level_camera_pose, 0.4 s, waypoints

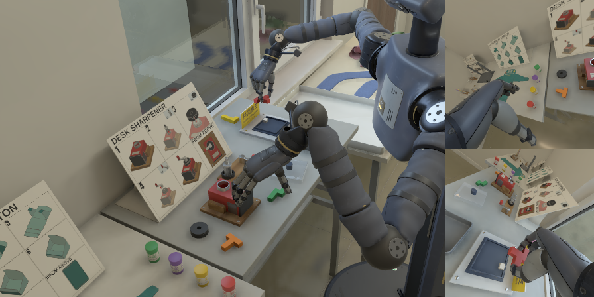R 92 852 1611, -1 100 -2, -69 -2 -72, 18, tips 15 23 124, 16 68 125, 6 45 63, -10 43 56, -22 42 51. L 35 701 855, 0 100 0, 100 0 8, 96, tips 15 12 123, 21 -106 124, 4 -106 125, -13 -107 122, -28 -104 102. Base. Camera 1832, -5 55 83, 100 8 0
R523713653499600498431498428018t500500500i500500500m500500500r500500500l500500500 L509675464500600500600500508096t500500500i500500500m500500500r500500500l500500500 B500500500

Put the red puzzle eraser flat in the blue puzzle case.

R525729650499600498444497417003t501513497i501487497l501500501
